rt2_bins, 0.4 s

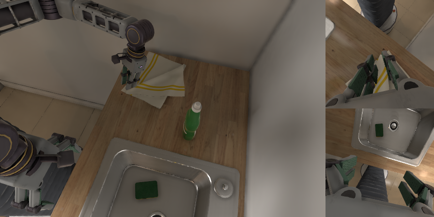R 507 33 1174, 0 0 -100, 0 -100 0, 112. L 502 451 991, -23 -22 -95, -81 58 6, 23. Camera 754 14 1625, -11 48 -87, 97 25 2

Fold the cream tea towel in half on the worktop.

0 128 128 128 128 128 128 0 148 133 126 137 131 182 203
